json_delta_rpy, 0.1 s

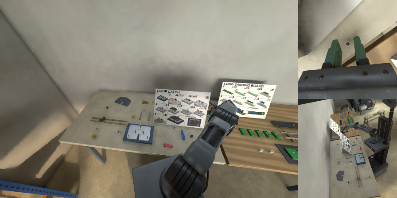R 419 -496 906, 33 24 -91, 60 -80 0, 28. Base. Camera 20 145 1615, 71 -19 -68, -26 -97 0

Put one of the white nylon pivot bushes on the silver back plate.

{}
